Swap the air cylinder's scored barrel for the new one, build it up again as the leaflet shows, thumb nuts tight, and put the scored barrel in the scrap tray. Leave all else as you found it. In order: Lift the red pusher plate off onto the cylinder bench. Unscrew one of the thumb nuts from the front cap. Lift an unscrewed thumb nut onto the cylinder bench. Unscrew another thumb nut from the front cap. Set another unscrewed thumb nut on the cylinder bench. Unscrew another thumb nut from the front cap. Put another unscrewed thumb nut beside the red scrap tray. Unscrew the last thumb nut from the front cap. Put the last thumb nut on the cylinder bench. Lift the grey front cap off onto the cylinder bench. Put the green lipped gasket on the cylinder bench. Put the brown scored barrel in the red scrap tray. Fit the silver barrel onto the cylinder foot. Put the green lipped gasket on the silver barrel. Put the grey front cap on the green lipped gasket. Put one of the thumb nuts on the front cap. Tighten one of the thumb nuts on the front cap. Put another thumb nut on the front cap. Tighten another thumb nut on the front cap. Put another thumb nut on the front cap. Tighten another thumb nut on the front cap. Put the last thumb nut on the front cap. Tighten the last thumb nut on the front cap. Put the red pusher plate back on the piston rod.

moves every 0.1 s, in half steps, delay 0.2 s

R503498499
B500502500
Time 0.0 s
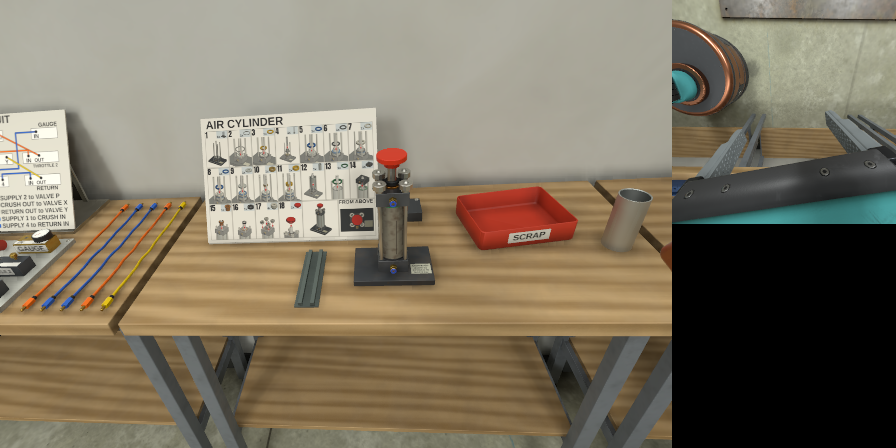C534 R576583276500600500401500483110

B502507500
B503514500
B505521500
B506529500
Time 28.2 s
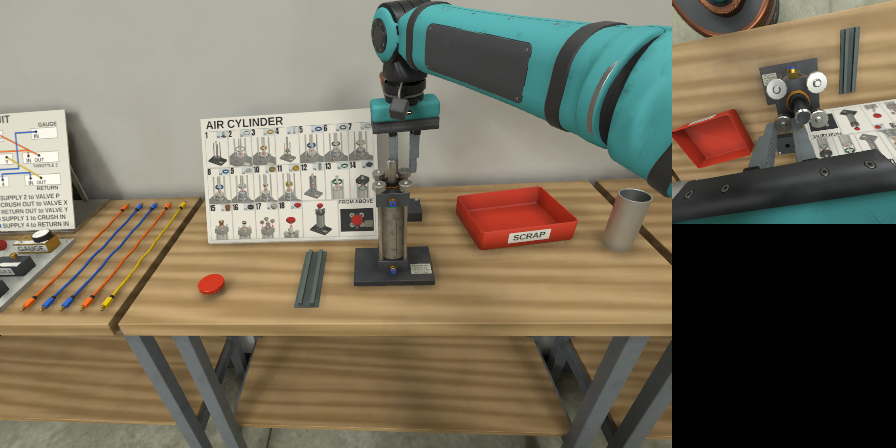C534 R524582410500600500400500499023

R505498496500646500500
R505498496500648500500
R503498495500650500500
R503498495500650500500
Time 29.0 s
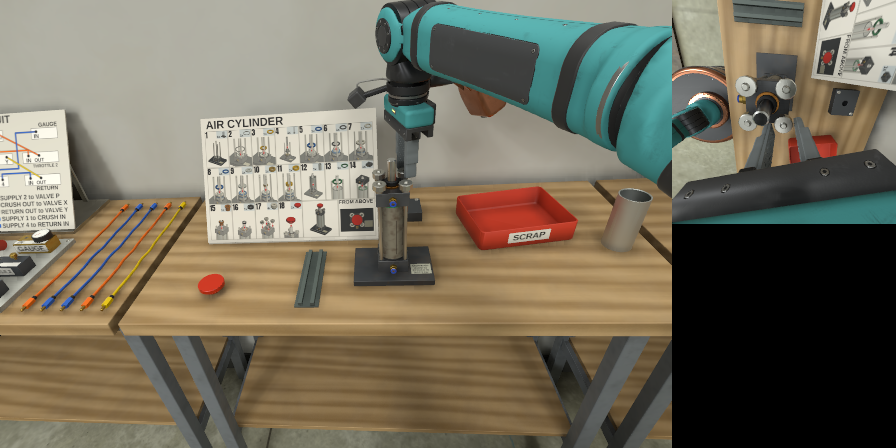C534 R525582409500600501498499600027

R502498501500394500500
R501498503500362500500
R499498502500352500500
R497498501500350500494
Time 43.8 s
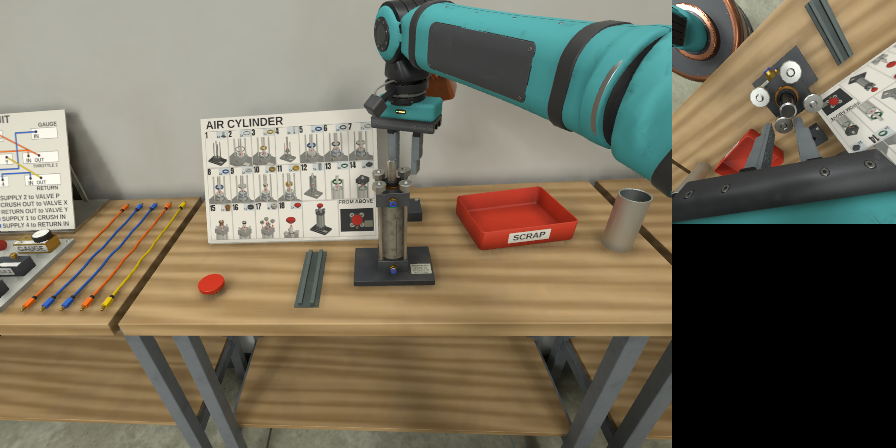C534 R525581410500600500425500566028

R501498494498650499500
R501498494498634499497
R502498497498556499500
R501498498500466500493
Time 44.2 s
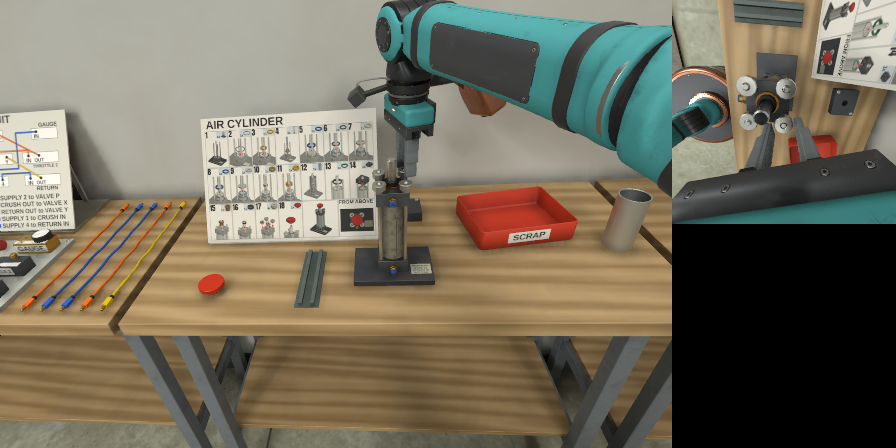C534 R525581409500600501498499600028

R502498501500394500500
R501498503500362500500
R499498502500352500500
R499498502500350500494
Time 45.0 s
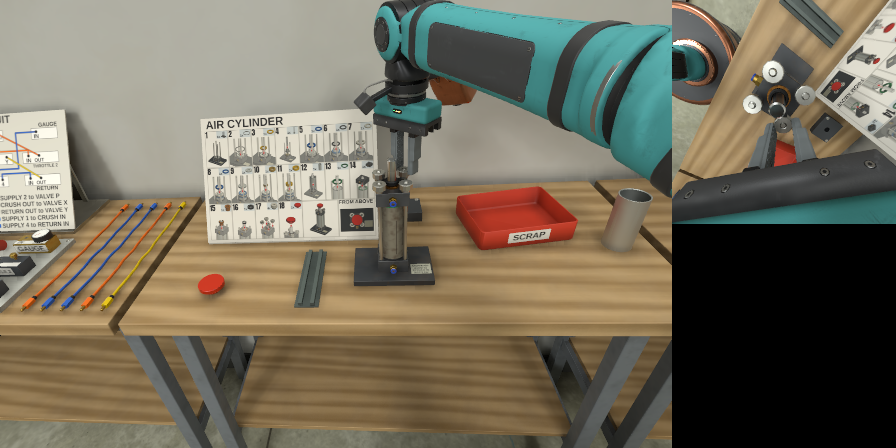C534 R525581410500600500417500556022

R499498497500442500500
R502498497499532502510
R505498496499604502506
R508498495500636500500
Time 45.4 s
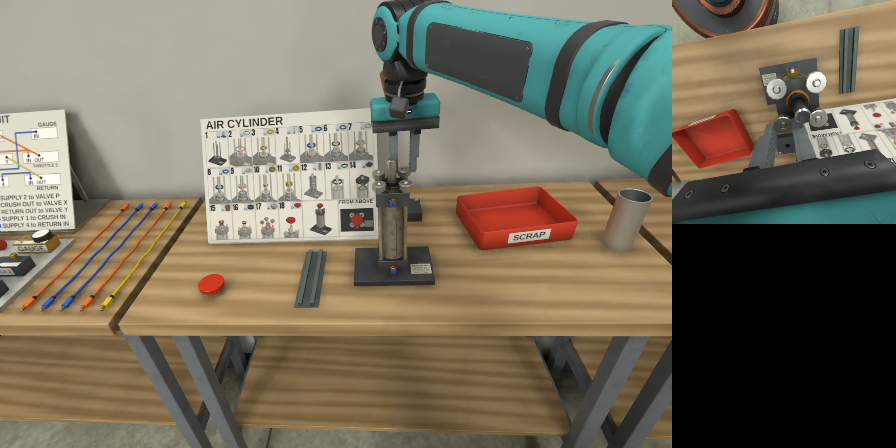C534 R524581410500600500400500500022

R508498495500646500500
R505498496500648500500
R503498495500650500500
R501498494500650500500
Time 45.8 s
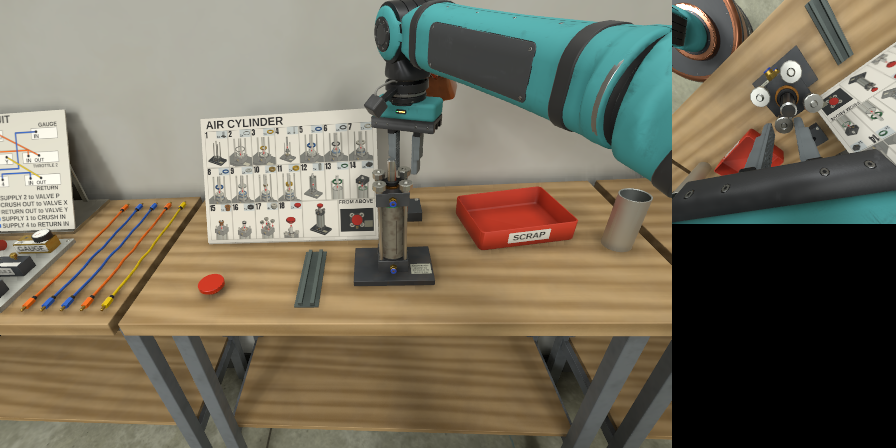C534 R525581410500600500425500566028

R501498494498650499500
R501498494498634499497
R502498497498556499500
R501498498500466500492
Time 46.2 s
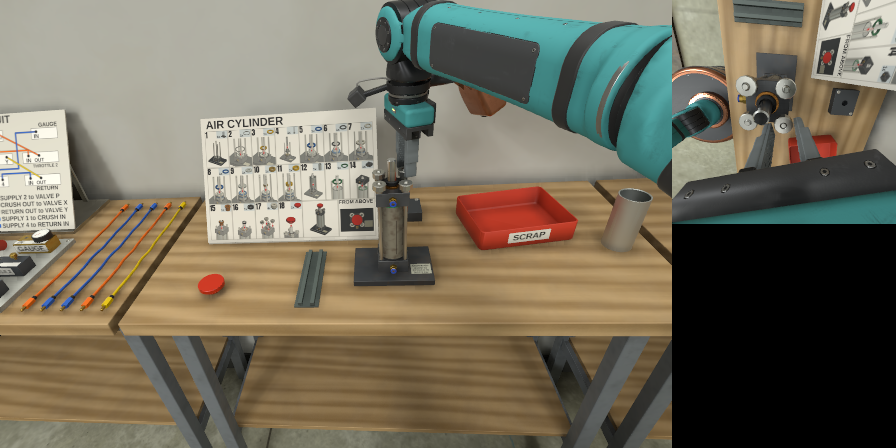C534 R525581409500600501498499600028

R502496501500394500500
R499496502500362500500
R499498502500354500500
R497498501500352500494
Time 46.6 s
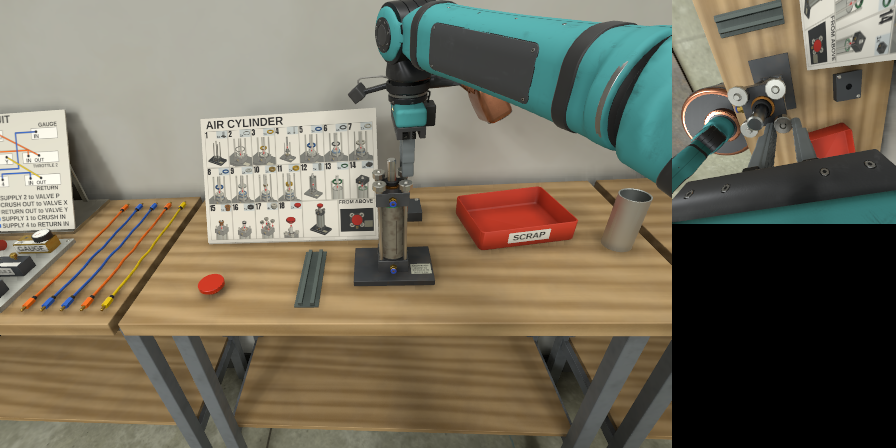C534 R525581409500600500485500599023

R497498501502350501500
R496498500502350501500
R497498498500350500500
R497498498500366500490
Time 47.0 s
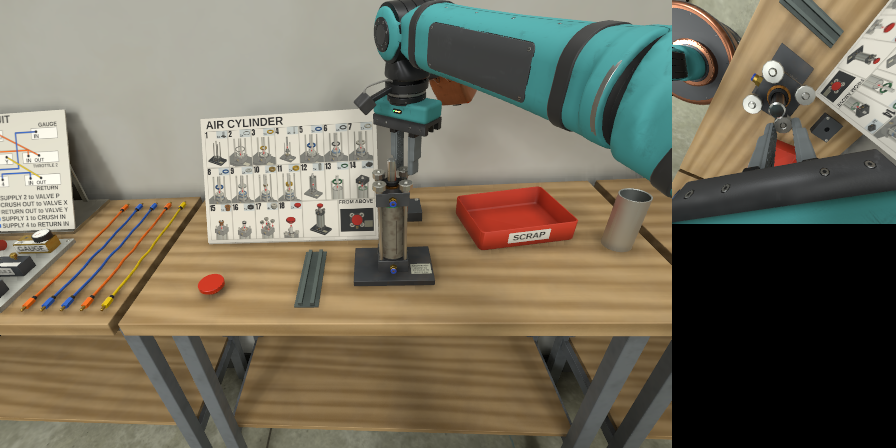C534 R525581410500600500417500556022

R500498496499442502500
R503498495499532502510
R505498496499604502506
R506498494500638500500
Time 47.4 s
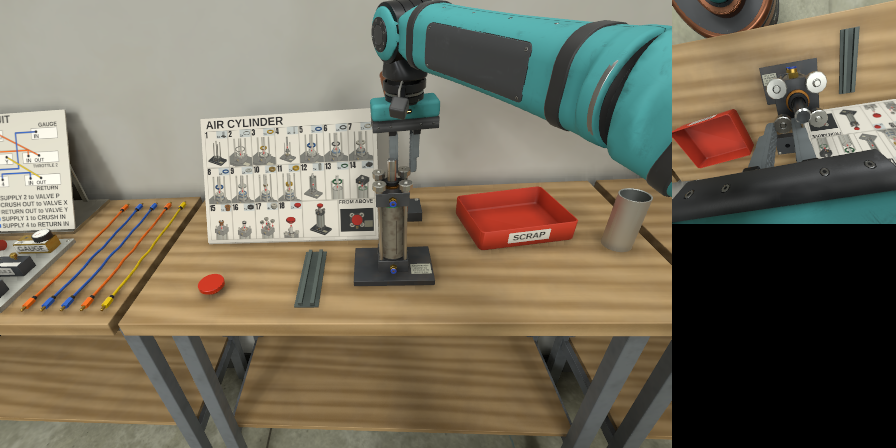C534 R524581410500600500400500499022

R505498496500648500500
R505498496500650500500
R505498496500648500500
R504498493498648499500
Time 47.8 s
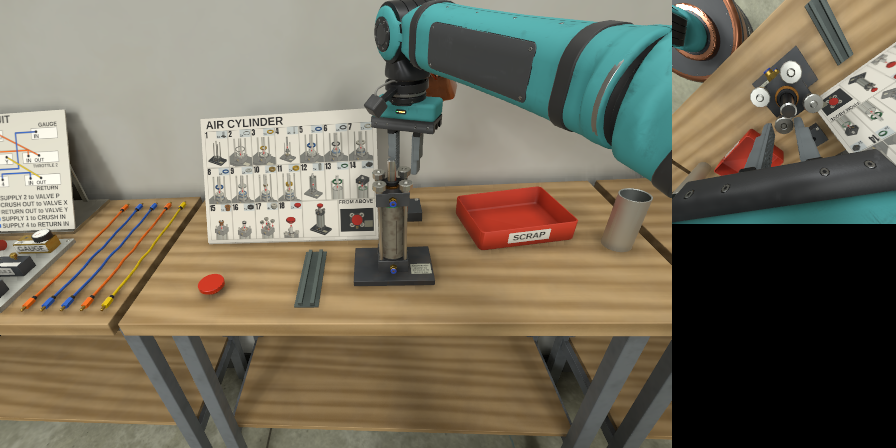C534 R525581410500600500425499566028

R501498494498648499500
R501498494498634499497
R500498496500558500500
R501498498500468500493
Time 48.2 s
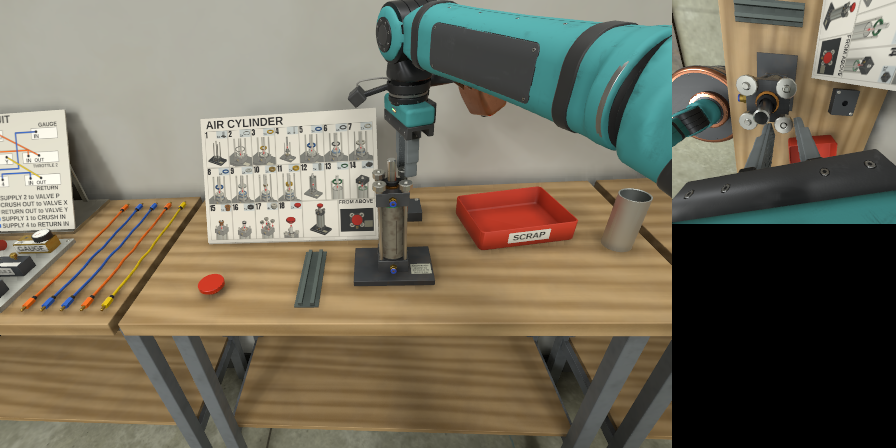C534 R525581409500600500498500600028

R502496501500396500500
R499496502500362500500
R499496502500352500500
R497498501500350500494
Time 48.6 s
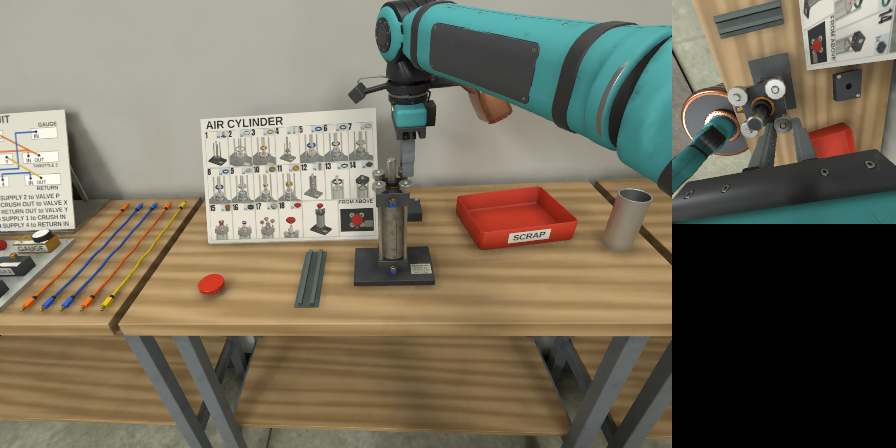C534 R525581409500600500486500599023

R497498501500348500500
R497498498500356500500
R498498499500396500500
R499498497500442500500
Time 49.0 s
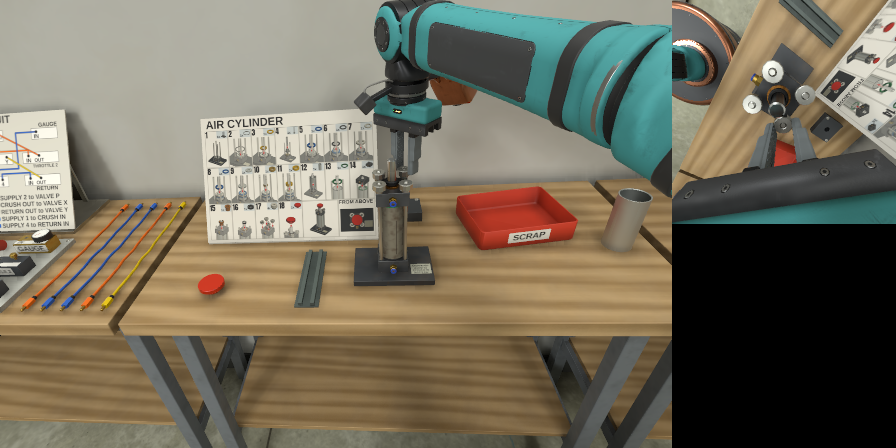C534 R525581410500600500417500556022

hold
hold
hold
R502498497500498500500
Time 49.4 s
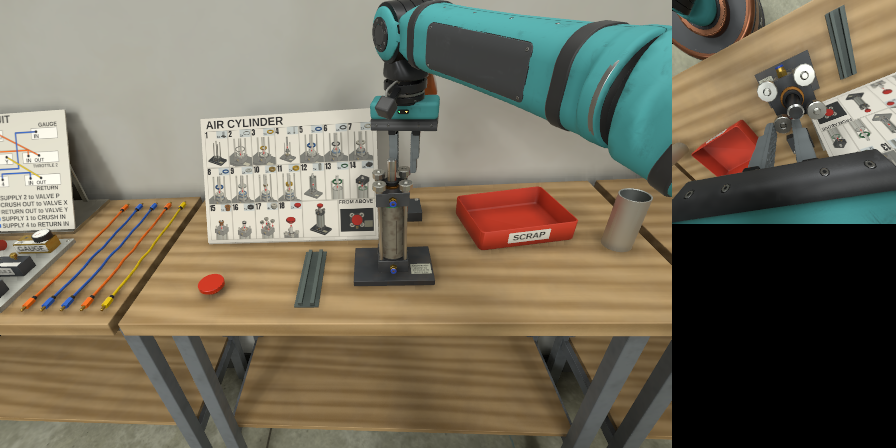C534 R525581410500600500403500524022

hold
hold
hold
R500498496500454500500
R499498495500422500490
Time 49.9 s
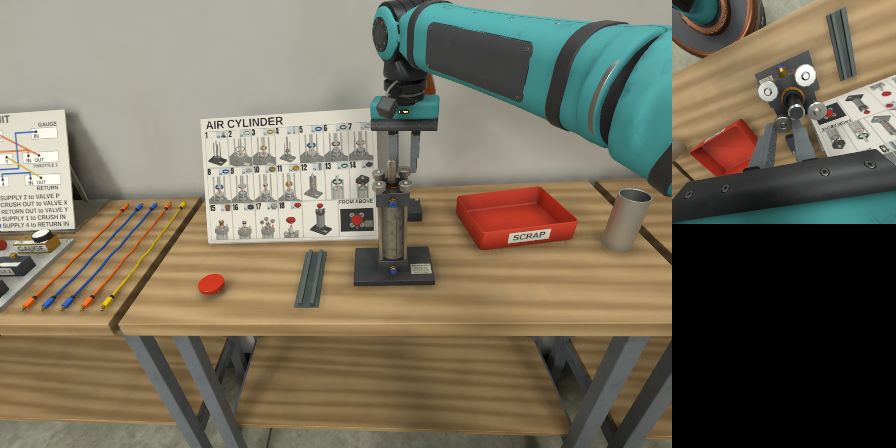C534 R525581410500600500403500523022

R500498496500462500500
R503498495499538502510
R506498494499604502506
R508498495500636500500
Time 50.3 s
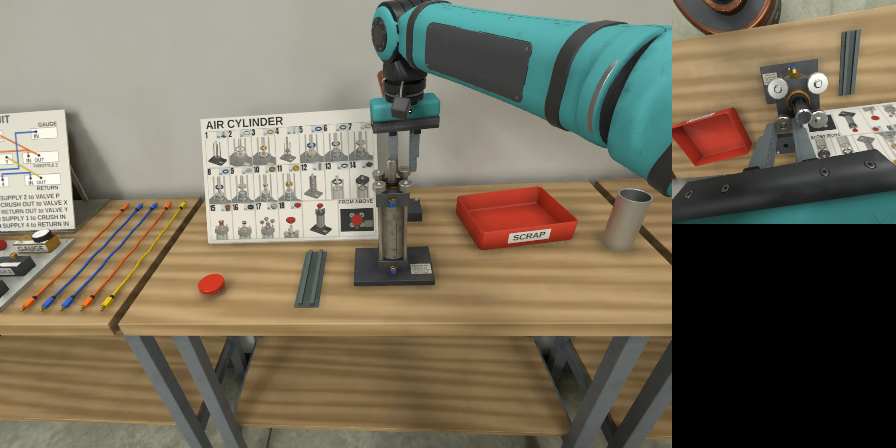C534 R524581410500600500400500505031

R507498497500646500500
R505498496500648500500
R503498495500650500500
R501498494500650500500
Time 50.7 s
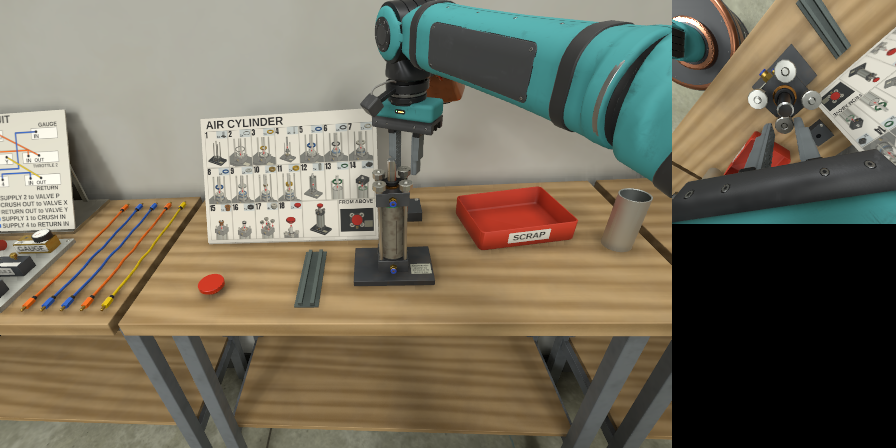C534 R525581409500600500432499573028

R501498494498650499500
R501498494498634499497
R502498497498556499500
R500498500500466500493
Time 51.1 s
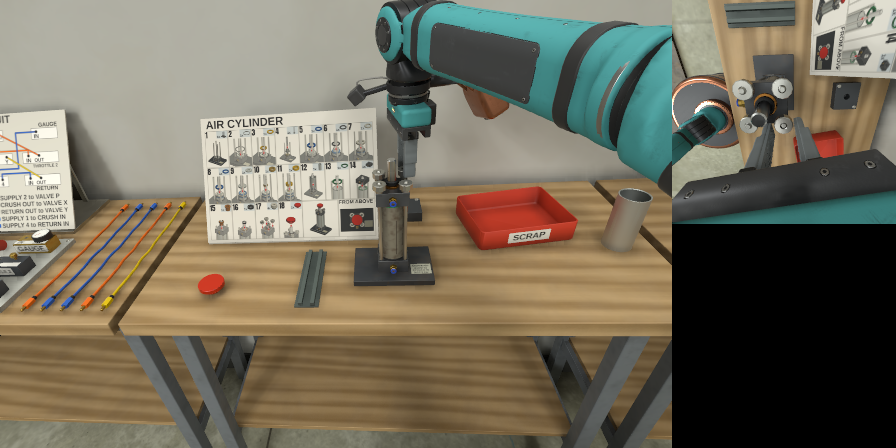C534 R525581409500600501508499600025

R501498503500394500500
R499498502500362500500
R499498502500354500500
R499498502500352500494
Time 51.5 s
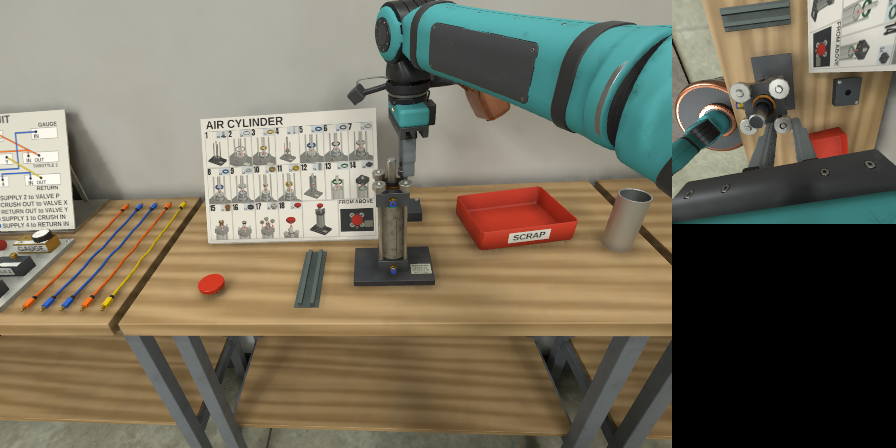C534 R525581409500600500475500597023

R497498501500350500500
R497498501500350500500
R497498498502350501500
R497498498502366501490
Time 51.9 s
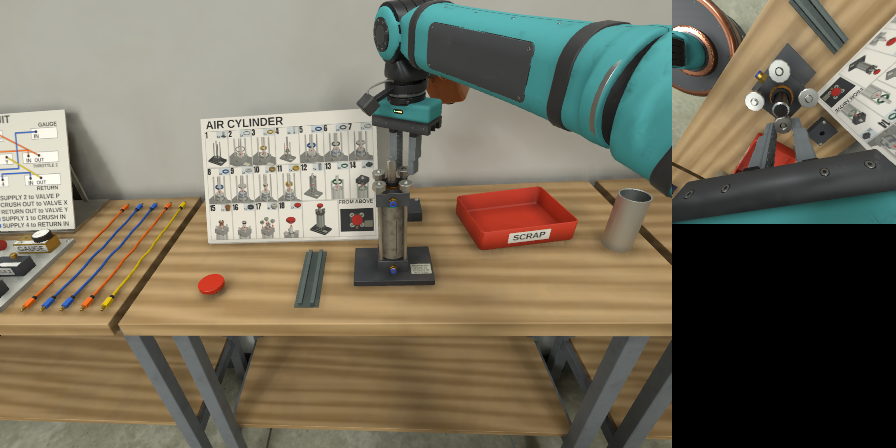C534 R525581410500600500411500546022

R499498497499444502500
R502498497499534502510
R505498496499604502506
R508498495500638500500
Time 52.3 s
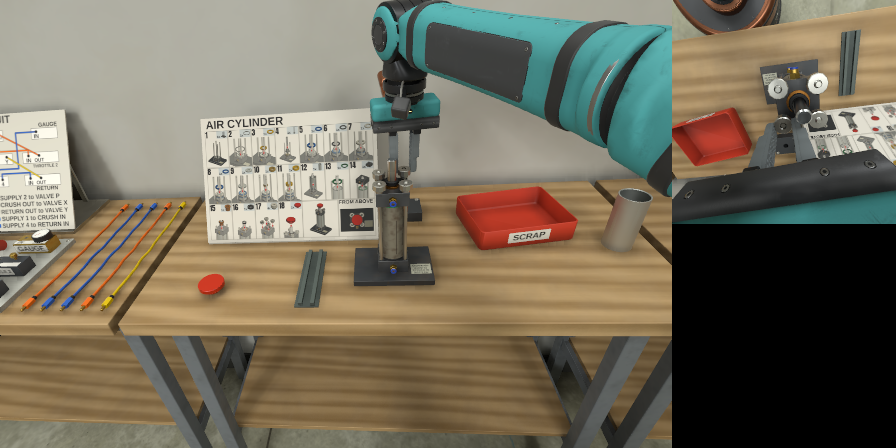C534 R524581410500600500400500504032

R506498494500648500500
R505498496500650500500
R503498495500648500500
R503498495500648500500
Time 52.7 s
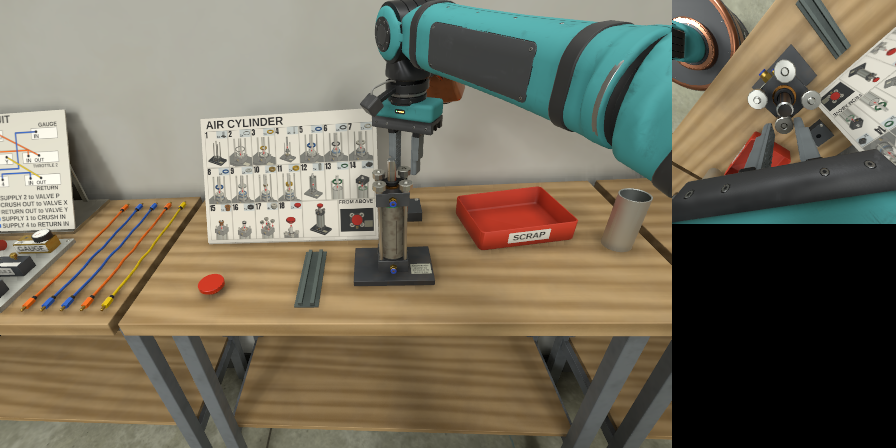C534 R525581409499600500432499574028

R502498492498648499500
R501498494498634499497
R500498496498556499500
R500498500500468500490
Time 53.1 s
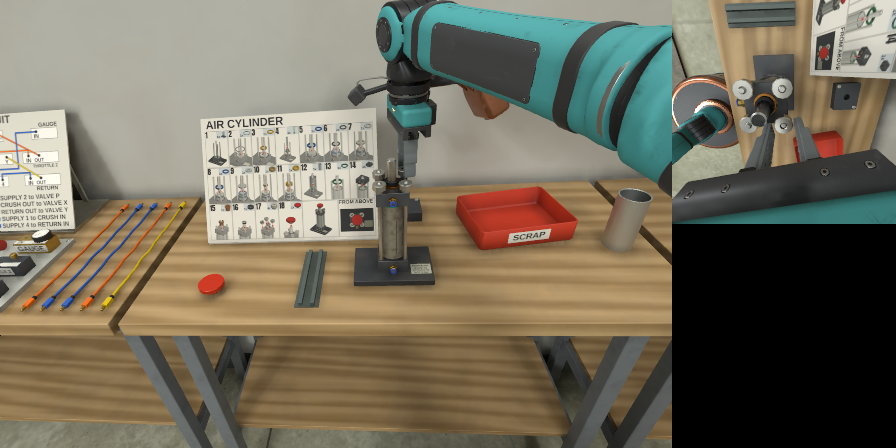C534 R525581409500600501507499600028

R501496503500396500500
R501496503500364500500
R499496502500352500500
R499498502500350500494
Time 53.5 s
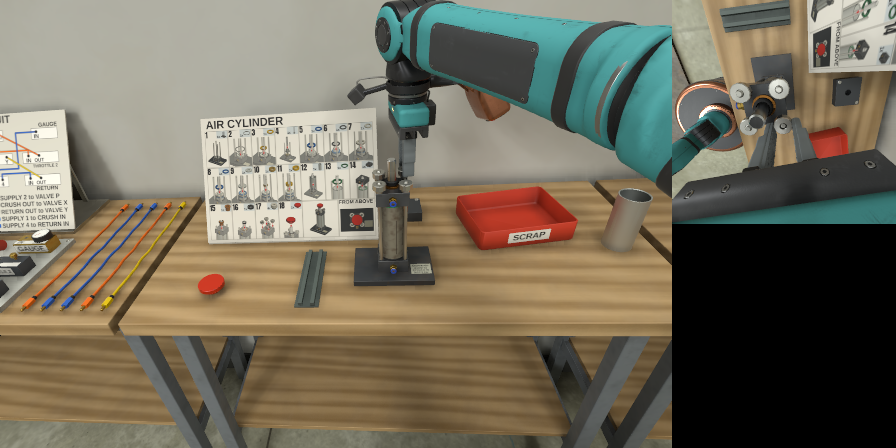C534 R525581409500600500475500597023

R497498501502350501500
R497498501502352501500
R497498498502352501500
R497498498500366500490
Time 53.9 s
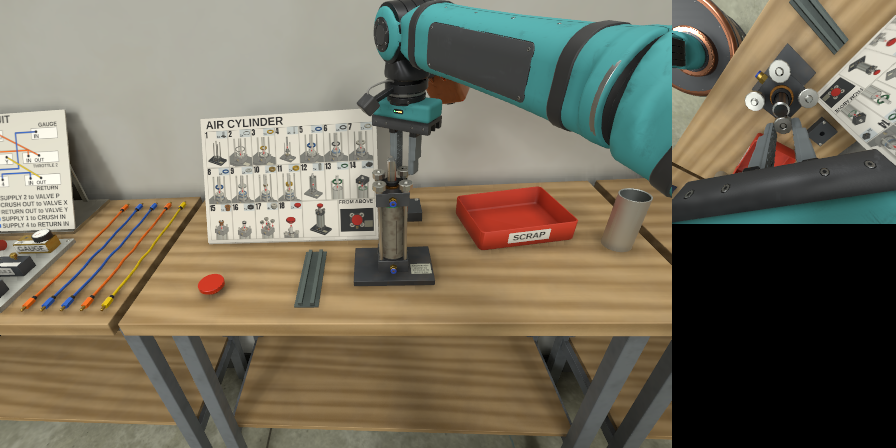C534 R525581410500600500411500546022

R499498497500442500500
R502498497500532500510
R505498496500604500506
R508498495500638500500
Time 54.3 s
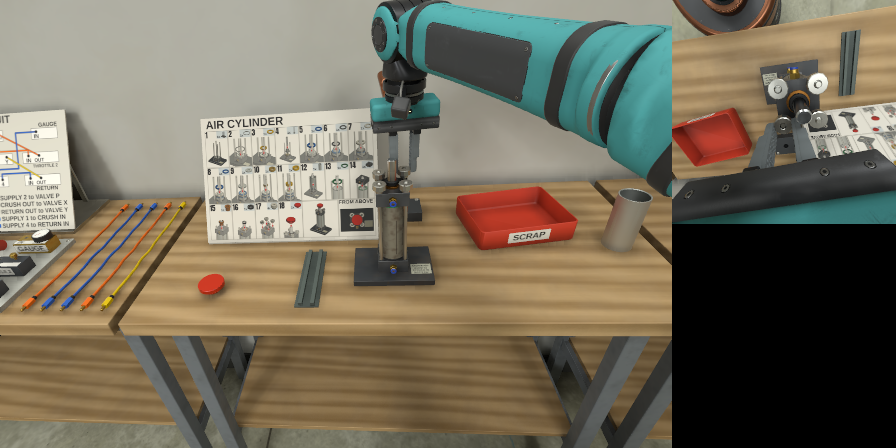C534 R524581410500600500400500504031

R507498497500648500500
R505498496500650500500
R503498495500650500500
R502498492500648500500
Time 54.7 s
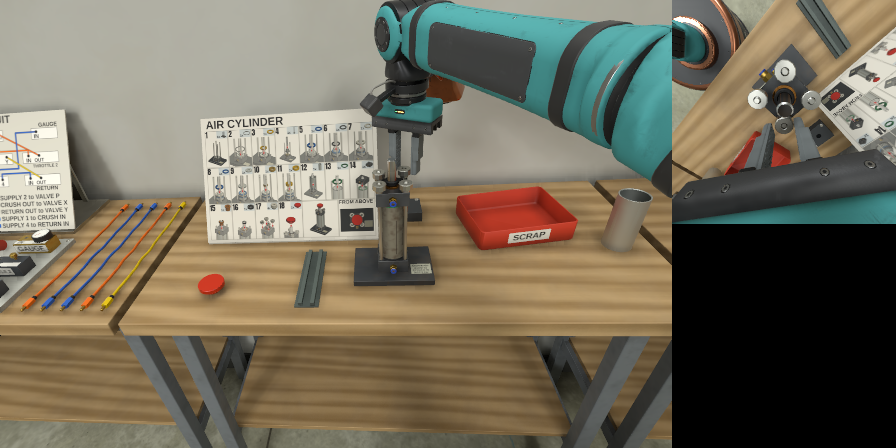C534 R525581410500600500432500573028

R502498492500648500500
R501498494500634500497
R502498497500556500500
R500496500498466499475
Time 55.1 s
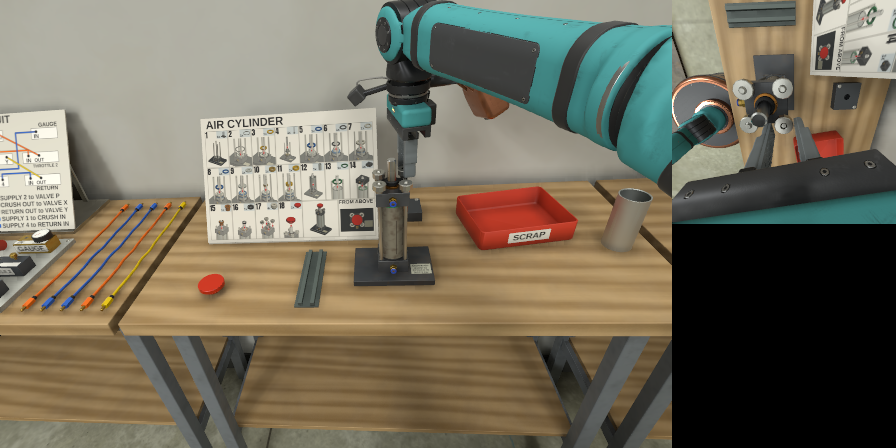C534 R525581409500600501507499600025

R501496503498396499500
R499496502500364500500
R499494502500354500500
R497494501500350500500
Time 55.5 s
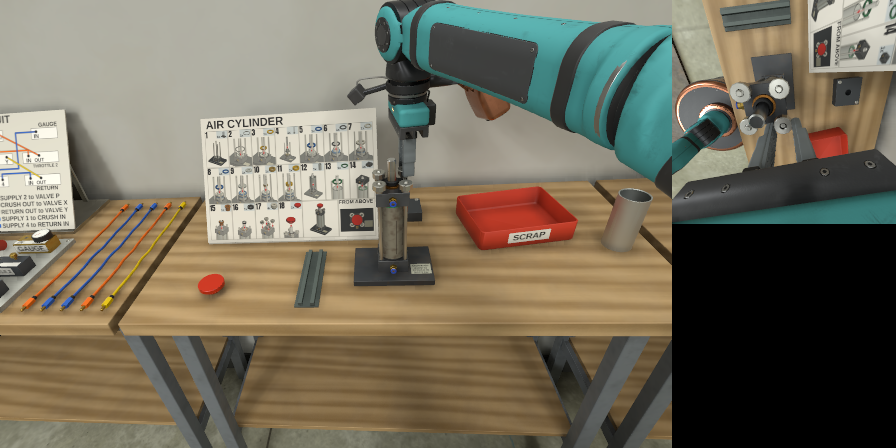C534 R525581409500600500475500597022

R497494501500350500500
R496492500502350501500
R497492498501352503500
R497492498501358503500
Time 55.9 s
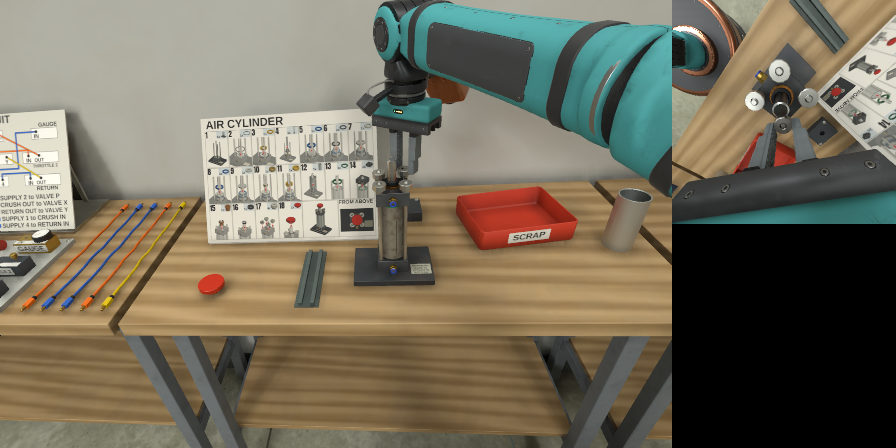C534 R525581410501600500411501546022

R498496496499398502500
R499496497500442500500
hold
hold
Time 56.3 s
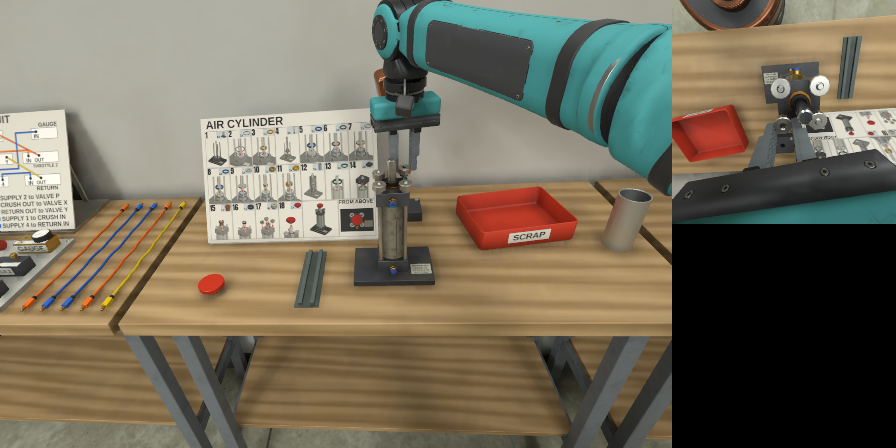C534 R524581410500600500401500485022

hold
hold
R502476497
R502456497
R502444497
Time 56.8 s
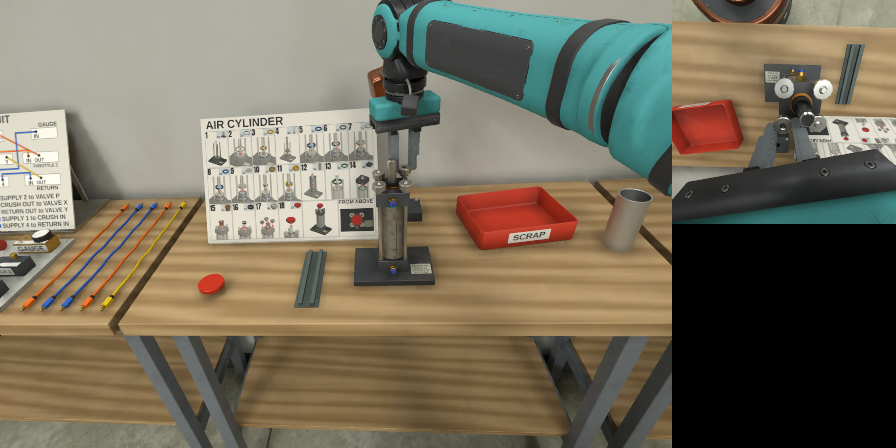C534 R524581410500600500402500482022

R507446497
R520472493500502500500
R539502486500506500500
R560540477500510500500
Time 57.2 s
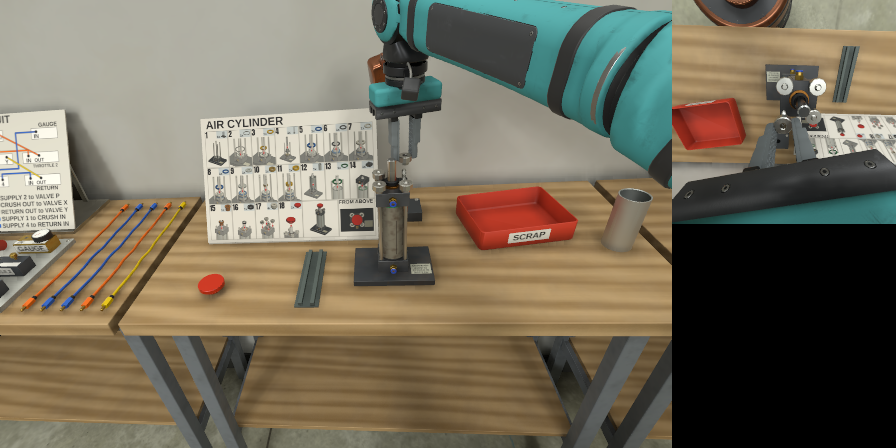C534 R525573410500600500402500482022

R575570472500514500500
R580596471500514500500
R579610473500516500500
R571622475500516500500
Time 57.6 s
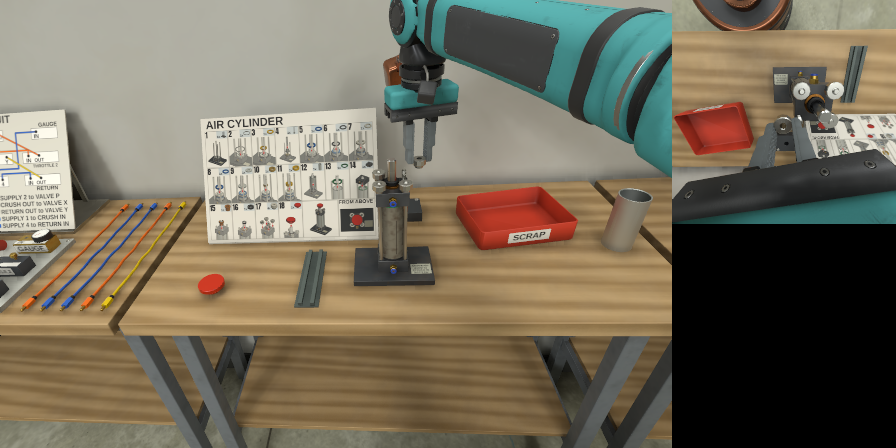C534 R534579407500600500401500488022

R563628477501516498500
R552634480501516498500
R542636483501516498500
R529634487500516500500
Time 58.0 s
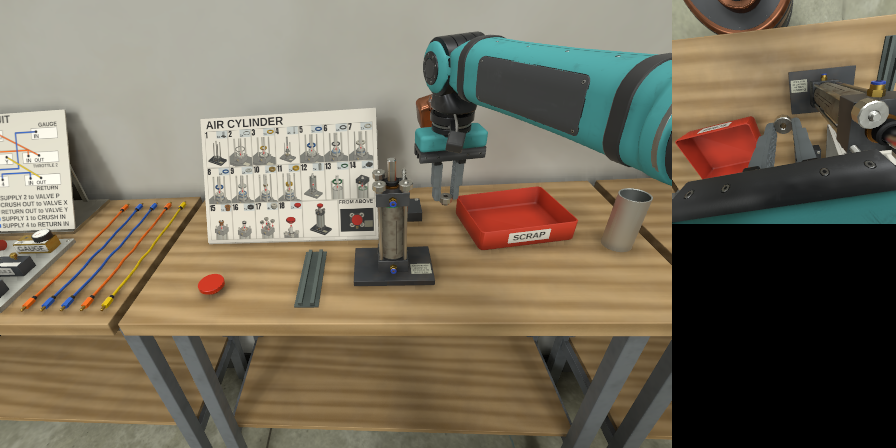C534 R545599403500600500400500496022

R520628491500516500500
R510608494
R505586496
R502562497
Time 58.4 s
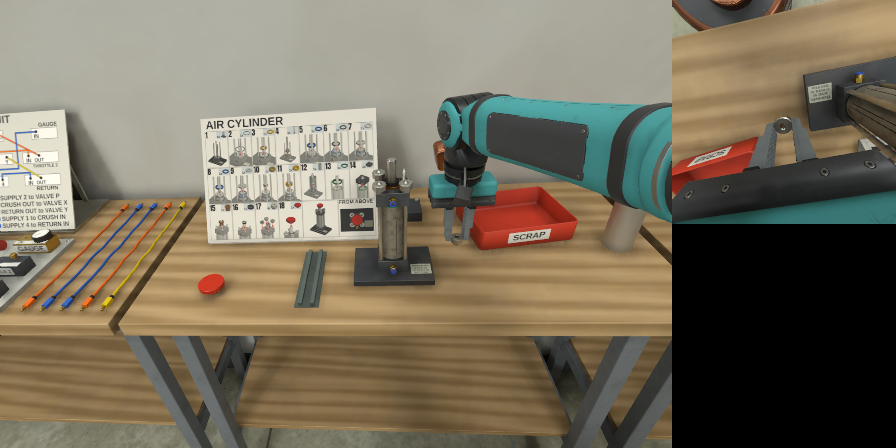C534 R550621401500600499400500505022

R502544497502502501510
R501524498
R501512498
hold
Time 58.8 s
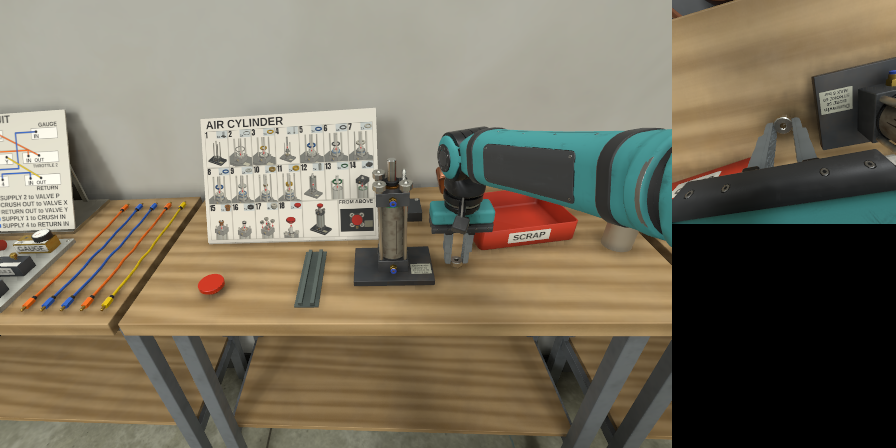C534 R550632401500600500400500507032

hold
hold
R501474498
R501452498500502500500
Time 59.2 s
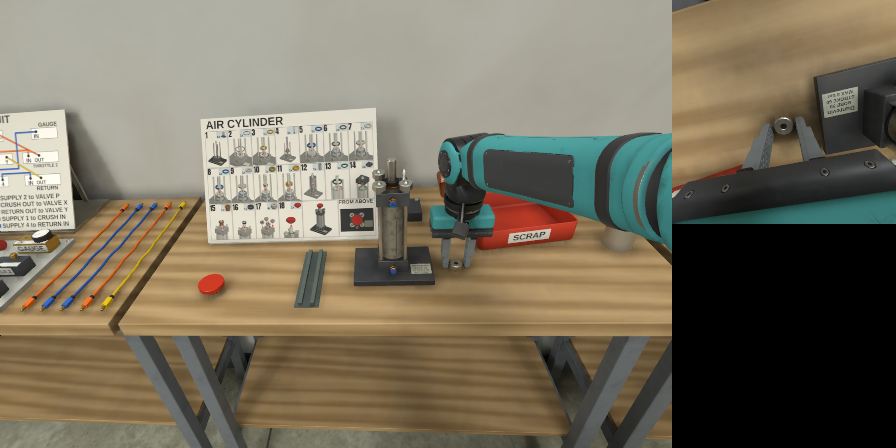C534 R550633401499600500400499508032

R499426497500510500500
R499416497500522500500
R498410499500532500500
R497410498498542499500
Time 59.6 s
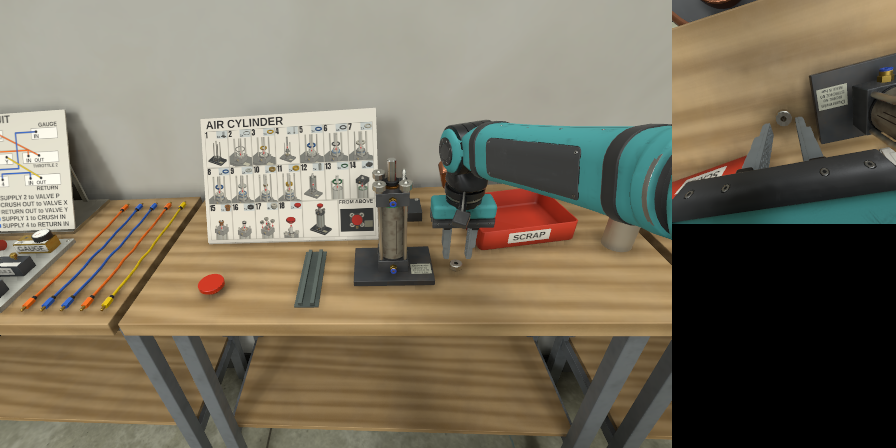C534 R550624401499600500401499512032

R494410499498546499500
R492410498498548499500
R490410497500548500500
R488410497500548500500
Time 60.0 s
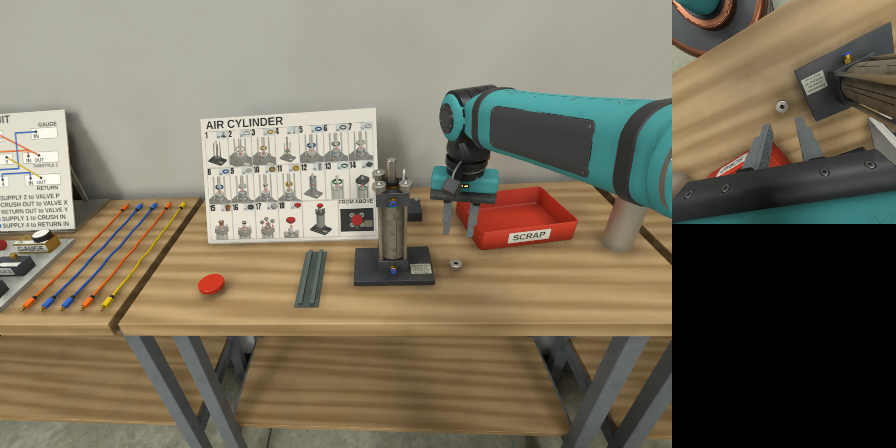C534 R549610401500600500407500536032

R483410497500548500500
R480410498500548500500
R475412495500548500500
R471414494500548500500
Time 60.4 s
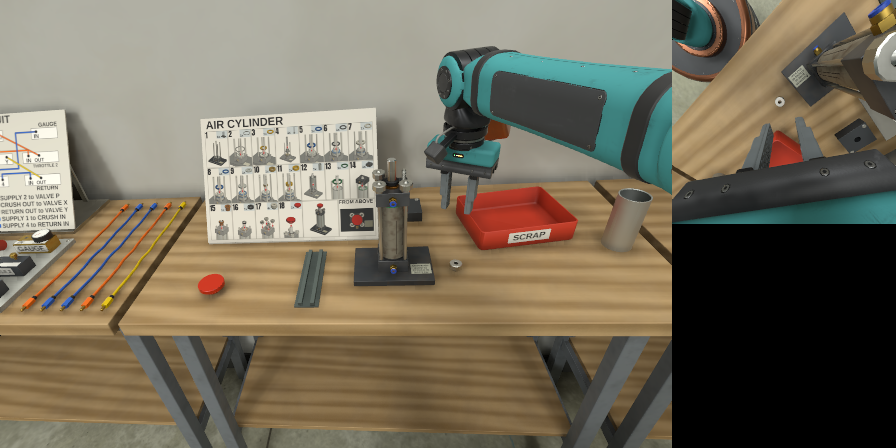C534 R547595401500600500420499560032

R464418495500548500500
R458422496500548500500
R450426494498548499500
R443432494497548501500
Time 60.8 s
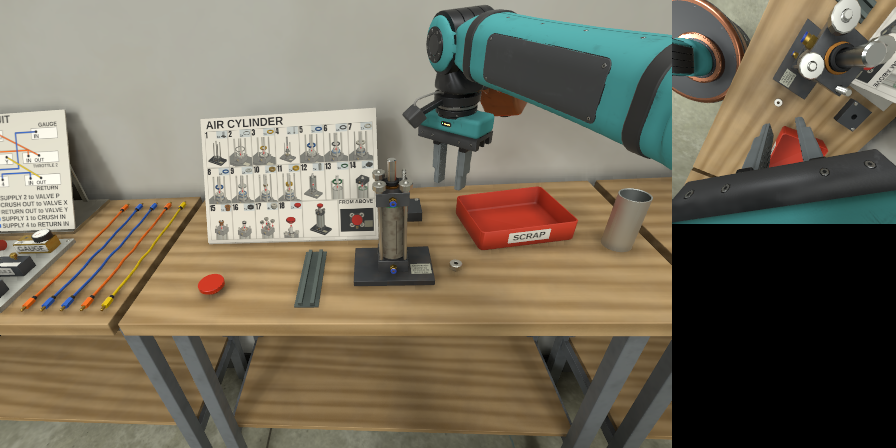C534 R542582400500600501439499579032

R434440493499548502500
R428450492499548502500
R422462491500548500500
R417474490500548500500
